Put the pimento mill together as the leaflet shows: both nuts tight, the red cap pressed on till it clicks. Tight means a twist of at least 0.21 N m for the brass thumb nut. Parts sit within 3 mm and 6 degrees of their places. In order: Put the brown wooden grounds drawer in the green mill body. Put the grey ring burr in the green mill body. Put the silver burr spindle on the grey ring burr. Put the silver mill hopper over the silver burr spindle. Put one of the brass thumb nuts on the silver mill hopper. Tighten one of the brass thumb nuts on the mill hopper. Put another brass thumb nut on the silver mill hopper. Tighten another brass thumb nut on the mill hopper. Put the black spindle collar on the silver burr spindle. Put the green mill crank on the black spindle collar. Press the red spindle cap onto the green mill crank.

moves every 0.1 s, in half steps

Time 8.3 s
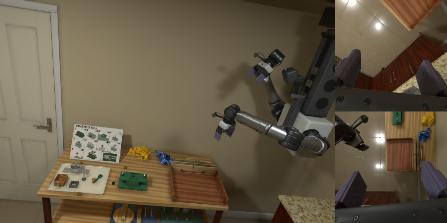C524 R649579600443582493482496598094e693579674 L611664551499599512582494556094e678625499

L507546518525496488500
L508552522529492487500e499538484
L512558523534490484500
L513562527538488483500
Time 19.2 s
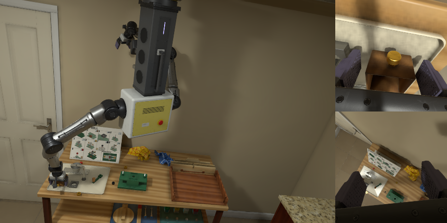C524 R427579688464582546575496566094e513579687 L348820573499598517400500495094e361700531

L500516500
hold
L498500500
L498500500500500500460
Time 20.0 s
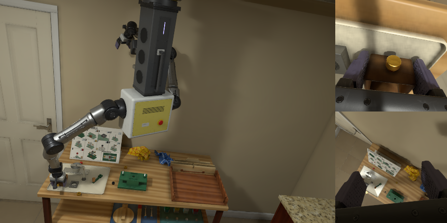C524 R427579688464582546575496566094e513579687 L348821573499599517400500495071e362702532

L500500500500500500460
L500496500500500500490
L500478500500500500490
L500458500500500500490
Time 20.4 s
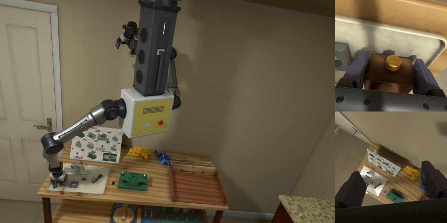C524 R427579688464582546575496566094e513579687 L348818573499599517400500495071e362701531

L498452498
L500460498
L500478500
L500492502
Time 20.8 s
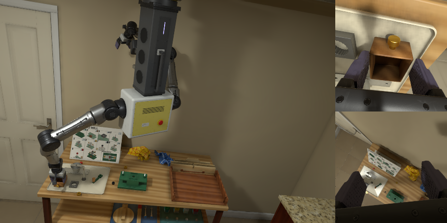C524 R427579688464582546575496566094e513579687 L348811573499599517400500495065e359694528

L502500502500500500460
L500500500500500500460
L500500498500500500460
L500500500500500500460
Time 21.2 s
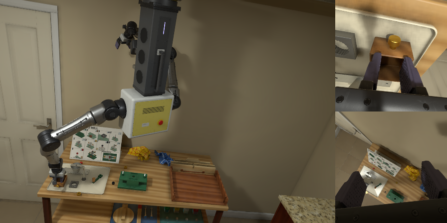C524 R427579688464582546575496566094e513579687 L348811573499599517400500495030e359694528

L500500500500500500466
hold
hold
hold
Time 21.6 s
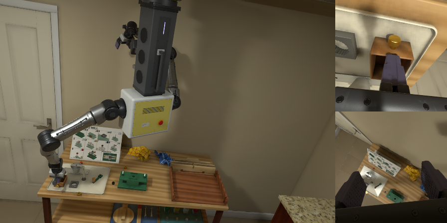C524 R427579688464582546575496566094e513579687 L348811573499599517400500495000e359694528

L500492488500500500540
L500484476500500500540
L501482472500500500540
L502486480500500500540
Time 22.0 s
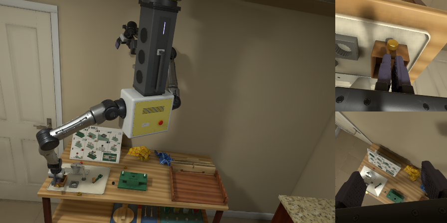C524 R427579688464582546575496566094e513579687 L349809569499599517400500495011e359691525

L501492492500500500540
L500498498500500500540
L500500500500500500540
L500500500500500500540
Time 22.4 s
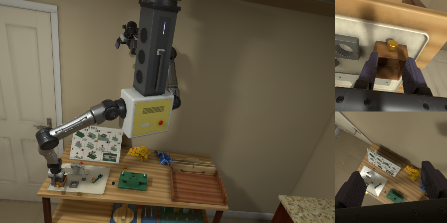C524 R427579688464582546575496566094e513579687 L349808568499599517400500495047e359690525

L500500500500500500540
L500500500500500500540
L500500500500500500533
hold
